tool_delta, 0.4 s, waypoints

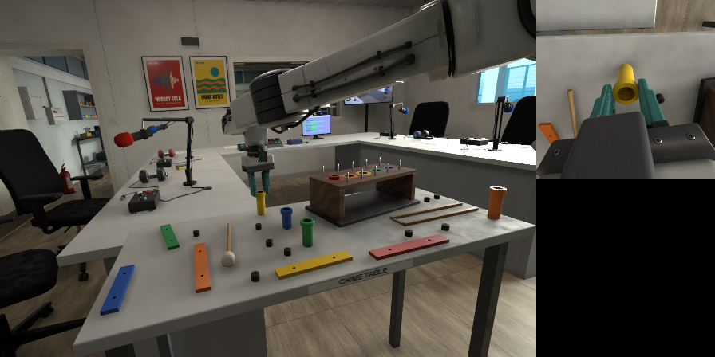R -43 256 826, 0 100 0, 90 0 43, 35. Base. Camera 340, -2 25 97, 100 6 0

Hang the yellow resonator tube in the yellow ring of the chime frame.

R485537407500500500465 B500500500
